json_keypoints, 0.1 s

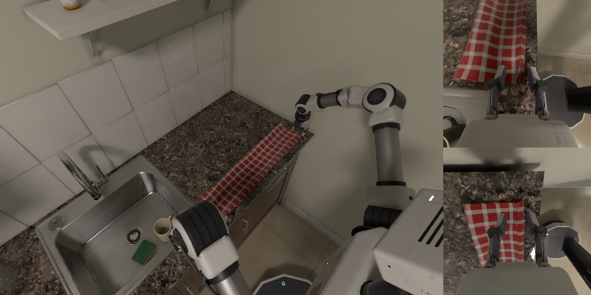R 534 -617 971, 4 -24 -97, -100 -4 -3, 42. L 529 -5 943, 2 -81 -58, -100 -5 3, 44. Camera 232 248 1835, 46 -45 -76, -72 -69 -3
{"right": {"points": [528.6, -588.6, 1087.7, 564.7, -616.0, 972.4, 502.6, -618.3, 970.2]}, "left": {"points": [526.0, 92.3, 1012.7, 497.0, -6.9, 943.9, 560.5, -3.7, 942.1]}}

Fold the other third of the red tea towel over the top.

{"right": {"points": [541.0, -586.2, 1096.2, 581.9, -605.1, 980.3, 518.1, -620.3, 978.8]}, "left": {"points": [517.7, 97.0, 1008.5, 488.7, -2.2, 939.7, 552.1, 0.9, 937.7]}}
